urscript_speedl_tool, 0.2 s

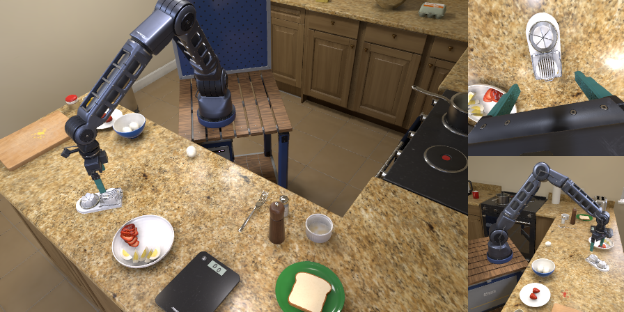R -555 928 954, -1 100 0, -28 0 96, 110. Camera 1965, -5 67 74, 100 8 0

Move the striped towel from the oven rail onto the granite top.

speedl(in_tool([-0.229, -0.049, -0.022, -0.01, -0.05, -0.40]), a=5)
rq_move(0)
